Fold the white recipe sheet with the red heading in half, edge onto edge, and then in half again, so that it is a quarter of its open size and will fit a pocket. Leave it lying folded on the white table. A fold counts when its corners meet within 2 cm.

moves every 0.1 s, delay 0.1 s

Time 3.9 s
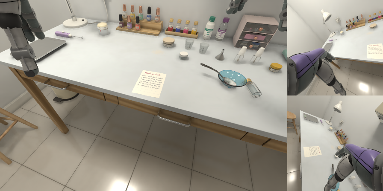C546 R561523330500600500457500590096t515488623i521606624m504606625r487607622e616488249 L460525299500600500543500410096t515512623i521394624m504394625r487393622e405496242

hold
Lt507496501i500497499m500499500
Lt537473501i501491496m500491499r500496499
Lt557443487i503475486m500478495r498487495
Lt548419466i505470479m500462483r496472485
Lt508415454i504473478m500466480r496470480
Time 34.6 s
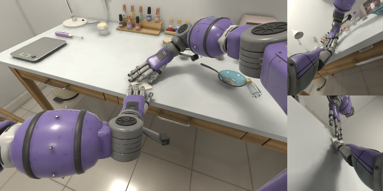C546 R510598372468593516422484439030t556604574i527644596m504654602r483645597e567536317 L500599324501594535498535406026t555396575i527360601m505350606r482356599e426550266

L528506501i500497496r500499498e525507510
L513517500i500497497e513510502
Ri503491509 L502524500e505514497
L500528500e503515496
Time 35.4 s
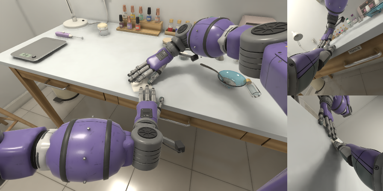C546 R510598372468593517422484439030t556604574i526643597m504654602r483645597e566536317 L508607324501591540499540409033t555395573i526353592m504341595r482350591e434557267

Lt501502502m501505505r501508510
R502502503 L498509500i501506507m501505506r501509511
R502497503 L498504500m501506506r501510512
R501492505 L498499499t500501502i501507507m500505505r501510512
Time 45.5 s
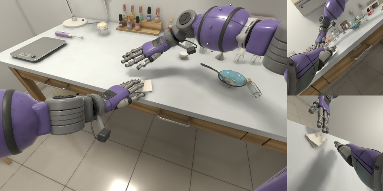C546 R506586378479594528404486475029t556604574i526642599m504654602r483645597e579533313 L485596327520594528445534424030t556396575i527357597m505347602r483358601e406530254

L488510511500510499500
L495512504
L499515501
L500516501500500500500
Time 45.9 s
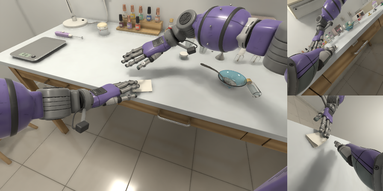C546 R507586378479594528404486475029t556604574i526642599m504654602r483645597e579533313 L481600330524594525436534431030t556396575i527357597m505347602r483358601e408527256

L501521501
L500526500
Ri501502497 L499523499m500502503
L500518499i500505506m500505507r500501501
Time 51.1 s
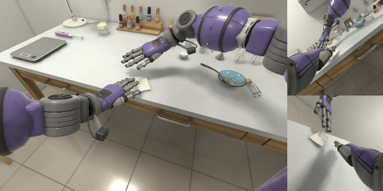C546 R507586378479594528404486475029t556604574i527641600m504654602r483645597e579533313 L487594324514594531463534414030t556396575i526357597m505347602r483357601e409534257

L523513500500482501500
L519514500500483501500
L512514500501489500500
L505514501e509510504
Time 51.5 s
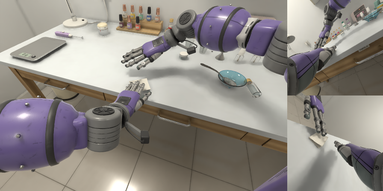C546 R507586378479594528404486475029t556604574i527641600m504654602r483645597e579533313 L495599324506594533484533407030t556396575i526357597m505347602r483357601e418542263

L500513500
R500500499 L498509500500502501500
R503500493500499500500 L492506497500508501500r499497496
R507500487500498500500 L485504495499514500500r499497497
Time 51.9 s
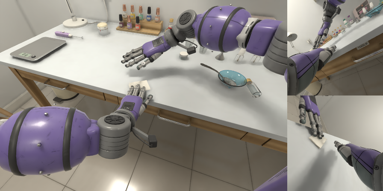C546 R507586377479594528404486474029t556604574i527641600m504654602r483645597e580533313 L496603324506594534485535408030t556396575i526356597m505346601r482356598e418545262

R510500482500498500500e519495492 L482503494499518500500
R511501478500497500500e522494489 L481502494499519500500r499498496
R511502476 L481501494498518500500i501502501m500502503r500500499
R510503476499498500500 L482501496498518500500i501502502r501502502
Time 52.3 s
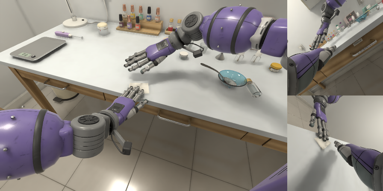C546 R511586369478593528405487471029t556604574i527642600m504654602r483645597e589531308 L489604322514594532462535415031t556396575i526355595m505345600r482353595e408539255

R507503478499497500500 L482501497499518499500m499503504
R504503481e512495492 L483502498499518499500
R502504484500498500500e509495494 L483502500499518500500i500502502m499504504
R500504488e506499496 L485501500499517501500i500502503r500501501
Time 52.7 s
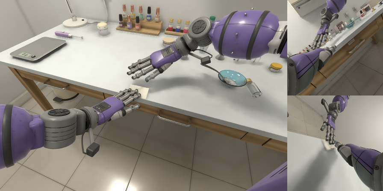C546 R514588359477594527406487468029t556604574i527642599m504654602r483645597e595529304 L482604321523594527440535428031t556396575i527356596m505345600r482355596e403532251

R499503493e502499498 L490501500499510500500m499504504
L496501500498504500500i501502502m499504505r500501501
L500502500
L501502500499500501500
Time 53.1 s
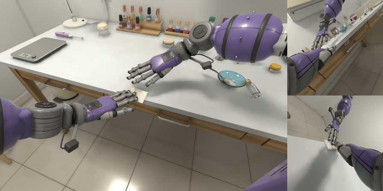C546 R513589357477593527406487467029t556604574i527642599m504654602r483645597e596530304 L479604321526594524431535436030t556396575i527357598m504346601r482355597e403530251

Lm500504505
R500501500
R500503499499500500500 Lm500505505r500500501
R500507497498500500500 Lm500504504
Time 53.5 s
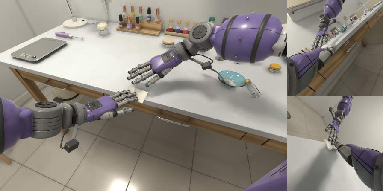C546 R513590357477594527406487467029t556604574i527642599m504654602r483645597e595530304 L479604321526593524431536436030t556396575i527357597m504346602r482355597e403530251

R499511498498500500500 Lm500505504
R499515499 L500502500i499500500
R500515500 Lr500500499
R501514500
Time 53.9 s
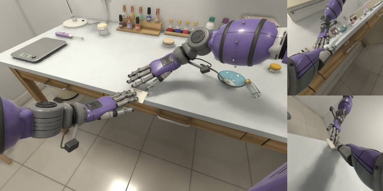C546 R513595356477594525406486468029t556604574i527642599m504654602r483645597e594532305 L479604321526594524431535436030t556396575i527358598m504346601r482355597e403530251

R500513500 Li500499500m501505506r500501500
R500512500
R500509500i501501498 Li499500500r500500501
Ri502501498 Li499499499
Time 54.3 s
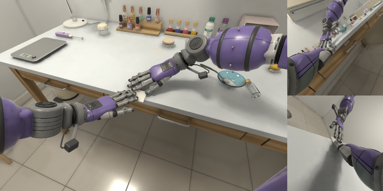C546 R513599356476594525407485468030t556604574i525645596m504654602r483645597e594534305 L479604321526594524431535436030t556396575i527356597m504346601r482355597e403530251

R500505500 Li499498497
Ri503500499 Li500498497
Ri503499500 Li500499497
Ri504499500 L500500500m502505506
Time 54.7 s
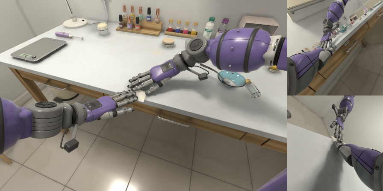C546 R513600356475594524407484468031t556604574i525646594m504654602r483645597e594534305 L479604321526593524431536436030t556396575i526357597m504347601r482355597e403530251

Ri504499500 L500497500i500499497
Ri505499499 L501492500i501499497
Ri505500498 L501488498499499501500i501499498
R500503499i505500497 L499488493500497501500i500499498m500501501
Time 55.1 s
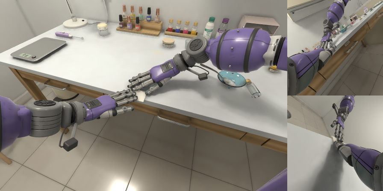C546 R513600356475594524407484468031t556604574i526646594m504654602r483645597e594534305 L479602321526594523431535436028t556396575i526357598m505350606r482355598e403528251

R499503498i505500497 L498492486500496500500i500498497m499497496
R499502497t501500501i503499498 L499498484500495500500i500498497m499496495
R499502497 L499503486500496500500
Rt500499501i500498501m501499501 L499503492500498500500
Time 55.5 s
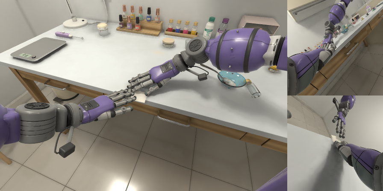C546 R513600356476594524407485468031t555604574i530647590m504654601r483645597e594534305 L478599316524594525435534432028t556396575i526359600m505349604r482355598e400526247

Rt501499501i499498503 Lm500499499
Ri498497504m501499502
Ri498497505
Rt501499501i498497506m501498502
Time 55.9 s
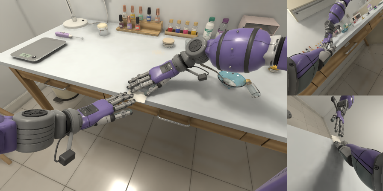C546 R513600355476594524407485468031t555604574i529646590m504654601r483645597e594534305 L478600314524594525436535431029t556396575i526359600m505347602r482355598e399528245

Ri498496507m501497503
hold
R501503500i500494508m501499501 L501502500500499500500
Rt501499501i500494508 L503506501500497500500
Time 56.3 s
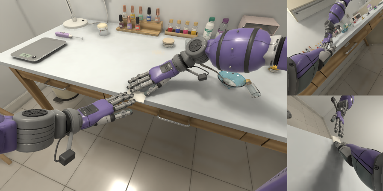C546 R512600355476594524407484468031t555604575i527646593m504653602r483645597e594534305 L478600314523594525436534431029t556396575i526359600m505347602r482355598e399528245

Rt501500500i500493509 L503509501500496500500
L502510502
Rt500501499i500492509 L501510502
Rt500500499m500501499 L501509502
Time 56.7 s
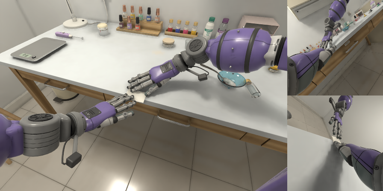C546 R513599355475594524407484467031t556603575i526646595m505653603r483645597e594534305 L479604314522594526439534428029t556396575i526359600m505347602r482355598e399533246

Rt499500500i501492509 L500507501
Rt497501500i501492509 L500504501
Rt494502500i501491509 Lm500501502
Rt498501500
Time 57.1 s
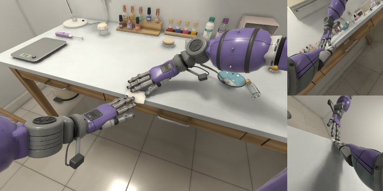C546 R512599355475594524407484467030t555604574i526645595m505654602r483645597e594534305 L479606315523594527439535429029t556396575i526359600m505345600r482355597e399535246

Rt502499500i501491510 Lr500501500
Rt503499500i501490510 L500502500m500502502
R502505501501500497500 L500503500
L500504501m500503503
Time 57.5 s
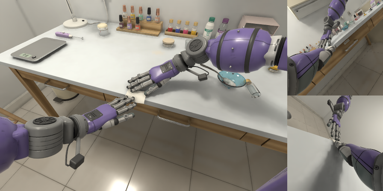C546 R512599355475594524407483467030t555604574i526645595m505654602r483645597e594534305 L479606315523594527439535429029t556396575i526359600m504345601r482355597e399536246

Ri502490510 L500503501
R502504502502500496500 L500500500
R502501502503500493500i502489511 L500494500m500504505
R502500502504500491500 L499489499m500504505
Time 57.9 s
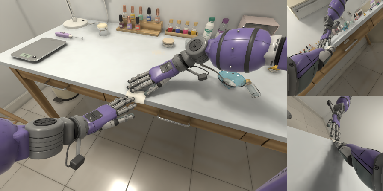C546 R512599355476594525407485467030t556604574i526645595m505654602r483645597e594533305 L479606314523594527439535429029t556396575i526359600m504346601r482355597e399535245

R502502503 L499484497e500479502
R503505504i502488512 L498483495
R504506507 L497484492499498500500m500499498
R505506510 L496487490499496500500m500498497
